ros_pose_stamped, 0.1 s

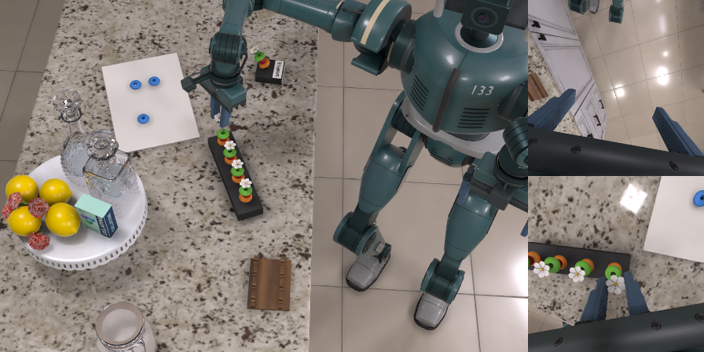R 380 -432 128, 13 -4 -99, -30 -95 0, 23. L 434 207 353, 0 0 -100, 0 100 0, 110. Base. Camera 1266 259 1526, -48 -31 -83, -55 84 0
right_pose: {position: {x: 0.3803, y: -0.4317, z: 0.1281}, orientation: {x: 0.986, y: -0.152, z: 0.069, w: 0.011}}
right_gripper: {position: 0.0235}
left_pose: {position: {x: 0.4342, y: 0.2069, z: 0.3532}, orientation: {x: 0.000, y: 1.000, z: 0.000, w: 0.000}}
left_gripper: {position: 0.1100}
base: {forward: 0.0000, left: 0.0000, turn_left: 0.000}

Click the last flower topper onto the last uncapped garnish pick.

right_pose: {position: {x: 0.3821, y: -0.4260, z: 0.1181}, orientation: {x: 0.987, y: -0.144, z: 0.069, w: 0.011}}
right_gripper: {position: 0.0129}
left_pose: {position: {x: 0.4340, y: 0.2067, z: 0.3533}, orientation: {x: 0.000, y: 1.000, z: 0.000, w: 0.000}}
